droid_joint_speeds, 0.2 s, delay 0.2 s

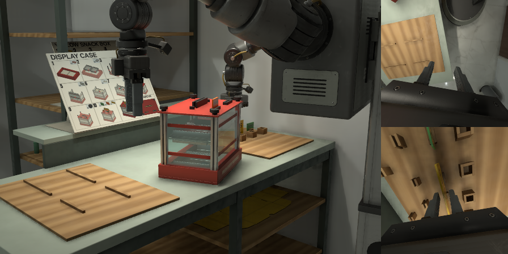R joints 92 49 -122 64 -63 14 28, 557 -538 65, 0 0 -100, -98 17 0, 24. L joints 128 49 -119 133 -74 18 -136, 401 319 275, 0 0 -100, -80 59 0, 49. Torso joints 806. Base. Camera -217 1101 454, 50 -84 -22, -86 -51 0

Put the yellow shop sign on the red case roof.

[0.00, 0.00, 0.00, -0.01, 0.00, 0.00, 0.00, 0.78, 0.00, 0.00, 0.00, 0.00, 0.00, 0.00, 0.00, 0.55, 0.000, 0.000, 0.000, 0.00]
